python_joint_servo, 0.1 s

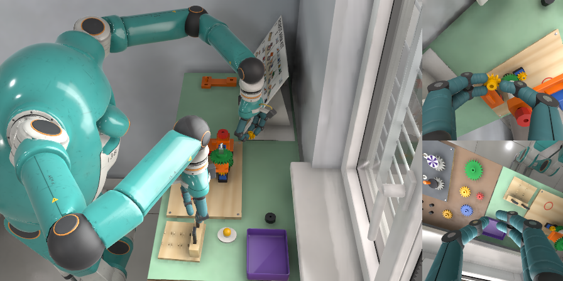R joints 83 85 -49 124 101 -96 -53, 397 -271 262, 0 0 -100, -40 92 0, 11, tips 0 -15 145, 12 13 146, -12 14 147. L joints 92 53 -71 94 -95 86 -67, 522 149 144, 1 1 -100, -61 -80 -1, 17, tips 0 19 129, 12 -15 131, -12 -15 131. Torso joints 439. Base. Camera 494 -1020 1114, -6 76 -65, 100 6 -3
right.servo_j([1.453, 1.486, -0.853, 2.159, 1.767, -1.672, -0.932])
right.gripper.move(0.011)
right.move_thumb(0.000, -0.015, 0.145)
right.move_index(0.012, 0.013, 0.146)
right.move_middle(-0.012, 0.014, 0.147)
left.servo_j([1.605, 0.930, -1.238, 1.636, -1.653, 1.503, -1.169])
left.gripper.move(0.017)
left.move_thumb(0.000, 0.019, 0.129)
left.move_index(0.012, -0.015, 0.131)
left.move_middle(-0.012, -0.015, 0.131)
torso.move(0.439)
base.move(0.000, 0.000, 0.000)

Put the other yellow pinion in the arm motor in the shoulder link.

right.gripper.move(0.012)
right.move_index(0.012, 0.014, 0.146)
left.servo_j([1.647, 0.910, -1.218, 1.752, -1.621, 1.555, -1.000])
left.gripper.move(0.002)
left.move_thumb(0.000, 0.015, 0.128)
left.move_index(0.012, -0.013, 0.129)
left.move_middle(-0.012, -0.013, 0.129)
